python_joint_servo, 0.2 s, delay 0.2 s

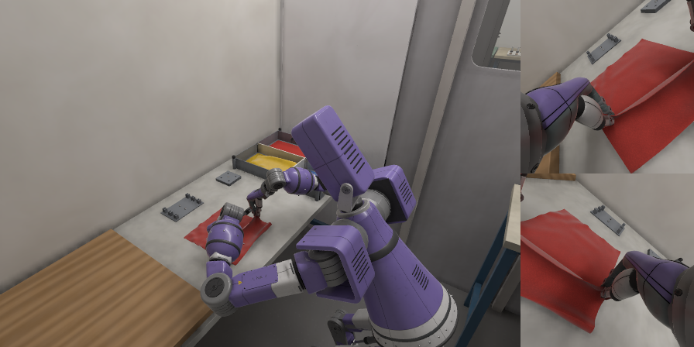R joints 90 34 -55 108 41 -91 51, 562 -97 858, -7 0 -100, 99 9 -7, 0, tips 15 42 125, 21 53 126, 3 50 125, -13 47 122. L joints 96 43 -63 110 47 -85 55, 558 132 857, -7 0 -100, -100 7 7, 0, tips 15 -40 125, 21 -50 126, 4 -50 126, -12 -47 122. Torso joints 334. Base. Camera -156 780 1760, 53 -67 -52, -79 -61 -2
right.servo_j([1.571, 0.591, -0.957, 1.887, 0.711, -1.596, 0.890])
right.gripper.move(0.000)
right.move_thumb(0.015, 0.042, 0.125)
right.move_index(0.021, 0.053, 0.126)
right.move_middle(0.003, 0.050, 0.125)
right.move_ring(-0.013, 0.047, 0.122)
left.servo_j([1.670, 0.747, -1.095, 1.925, 0.818, -1.485, 0.958])
left.gripper.move(0.000)
left.move_thumb(0.015, -0.040, 0.125)
left.move_index(0.021, -0.050, 0.126)
left.move_middle(0.004, -0.050, 0.126)
left.move_ring(-0.012, -0.047, 0.122)
torso.move(0.334)
base.move(0.000, 0.000, 0.000)

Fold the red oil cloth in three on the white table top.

right.servo_j([1.656, 0.458, -0.949, 1.583, 0.838, -1.696, 0.830])
right.move_thumb(0.017, 0.066, 0.115)
right.move_index(0.020, 0.038, 0.120)
right.move_middle(0.004, 0.044, 0.123)
left.servo_j([1.735, 0.625, -1.087, 1.656, 0.973, -1.604, 0.895])
left.move_thumb(0.017, -0.062, 0.116)
left.move_index(0.020, -0.036, 0.120)
left.move_middle(0.005, -0.043, 0.123)
